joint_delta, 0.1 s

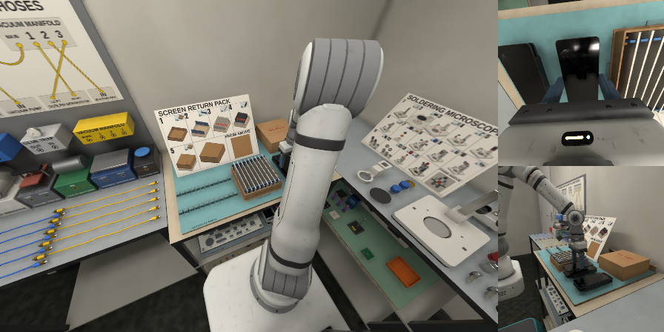R joints 36 17 117 0 46 -35, 422 -259 70, 0 0 -100, 0 100 0, 67. Torso joints 380. Base. Head -23 46. Camera -2 119 612, 64 -27 -72, -39 -92 0

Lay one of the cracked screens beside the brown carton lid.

R501482484500534499494
